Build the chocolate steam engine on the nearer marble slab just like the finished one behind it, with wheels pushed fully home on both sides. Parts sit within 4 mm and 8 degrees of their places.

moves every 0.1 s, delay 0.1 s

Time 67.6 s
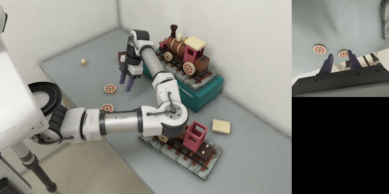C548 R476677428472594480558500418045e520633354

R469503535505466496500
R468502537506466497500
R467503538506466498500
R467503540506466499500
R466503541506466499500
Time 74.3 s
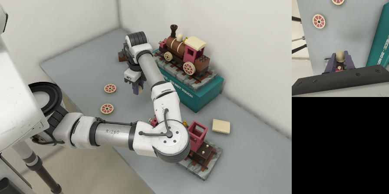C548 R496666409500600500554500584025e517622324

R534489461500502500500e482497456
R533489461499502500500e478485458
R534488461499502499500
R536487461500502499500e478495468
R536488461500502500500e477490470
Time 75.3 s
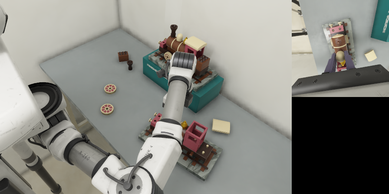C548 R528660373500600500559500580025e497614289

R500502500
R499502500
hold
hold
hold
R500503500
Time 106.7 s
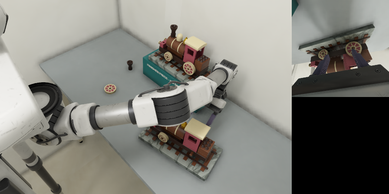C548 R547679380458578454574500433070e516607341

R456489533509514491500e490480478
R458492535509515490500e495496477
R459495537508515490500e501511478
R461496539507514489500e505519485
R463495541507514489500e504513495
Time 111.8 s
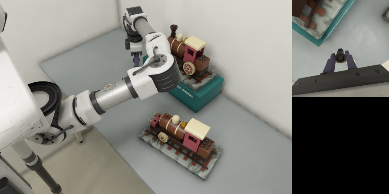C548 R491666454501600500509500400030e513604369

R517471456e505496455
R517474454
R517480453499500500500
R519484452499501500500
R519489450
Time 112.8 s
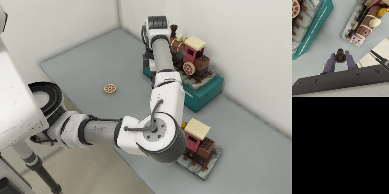C548 R512649400500600501507501400030e508604311

R520502449
R520505452
R514513465500501501500
R508518480
R504515492
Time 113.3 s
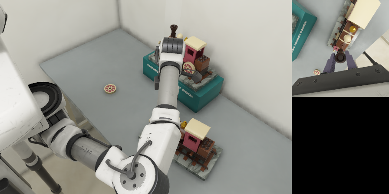C548 R520653380499600501506501400030e500610294

R502507498
hold
R500501500
hold
hold
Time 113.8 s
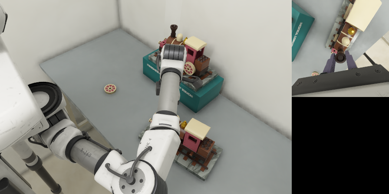C548 R521656379500600500506500400030e499612292

hold
R501502500500500499500
R502505500499501498500
R501507500
R500508500
R500508500
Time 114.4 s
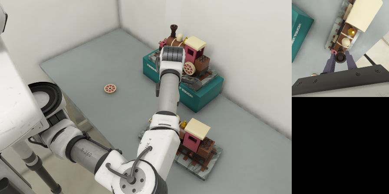C548 R521659379501600500505499400030e499613292

R501508500
hold
hold
R500504500500500500515
R500504500500500500514
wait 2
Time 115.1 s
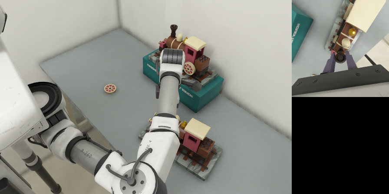C548 R521660379501600500505500400030e499613292

hold
hold
hold
hold
hold
Re495486500
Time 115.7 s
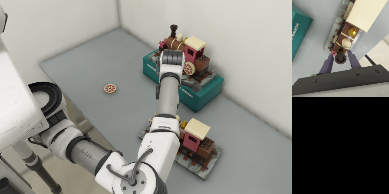C548 R521661379501600500505500400044e499614292

Re491473500
Re489469501
R500500500e489471502
Re492481502
hold
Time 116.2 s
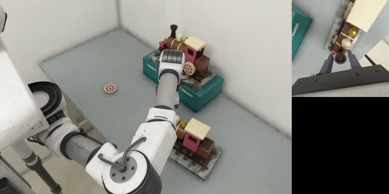C548 R521661379501600500505500400044e494600292

hold
hold
hold
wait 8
R500487501e504508500
R500474502e504507501
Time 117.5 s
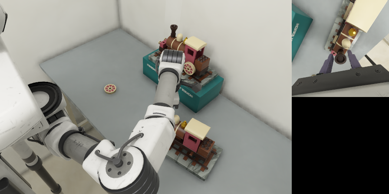C548 R521661379501600500505500400044e494600292

R500471501
R500476500
R501486499
hold
R500500500
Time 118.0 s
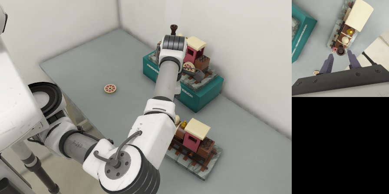C548 R521649379501600500505500400044e494599293

hold
B499499500
B491497500
B477494500
B463490499
B458489499
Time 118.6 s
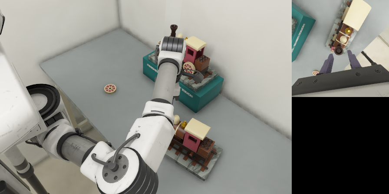C548 R519649376501600500505499400044e492599290

B463490499
B477494500
hold
hold
hold
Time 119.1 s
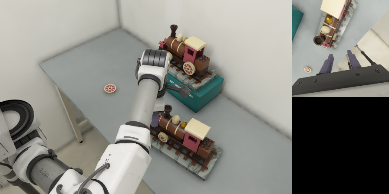C548 R509649363502600500505500400044e482599277

hold
hold
hold
hold
R492506512500500497532e506503506
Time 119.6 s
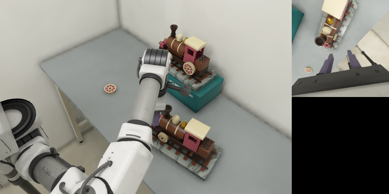C548 R509649363501600500505500400044e482599277

R484512525500499493500e516510513
R479516536500499490500
R476518541501499489500e523504531
R474518541501499489500e526508537
R475518540501499489500e524504542
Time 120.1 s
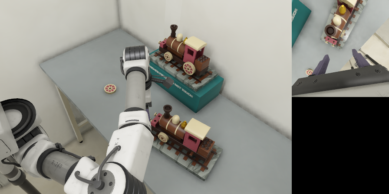C548 R501655377515599500506499400077e490601287

R477518540501499489500e524506549
R477517542501499489500e521504555
R477518542501499489500
R475519540501499488500
R474518541502499488500e508503569
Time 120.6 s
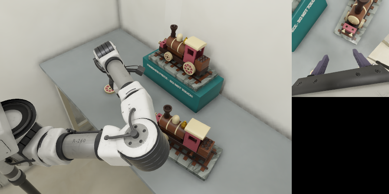C548 R487666401537593502507499400076e502601322

R475517543502499489500e507516573
R475520544501499489500
R474521543501499488500
R473518543501499488500
R474516543502499489500e473502567
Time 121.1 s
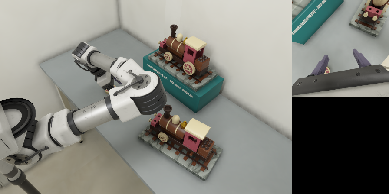C548 R473676424556583504509499400076e498606362

R474516543502499489500
R475515540501499490500
R481518529501499492500
R488519516501499495500
R495512507
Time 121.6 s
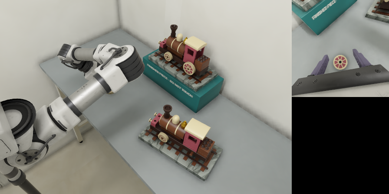C548 R461685443569572506510499400076e486610386

R499504502
hold
hold
hold
hold
R498511500
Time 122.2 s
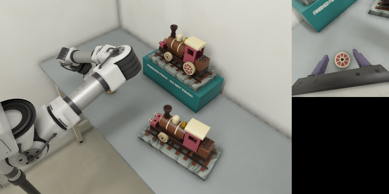C548 R460688445570571507510500401076e484612388

R497523500
R498526500
R500521499
R500512499
hold
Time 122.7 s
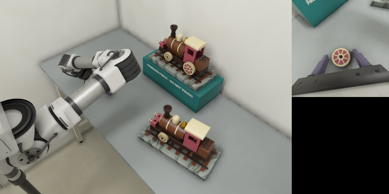C548 R459697444570571507510500401076e484618391

R499501500
R499500500500500500471
hold
hold
hold
hold
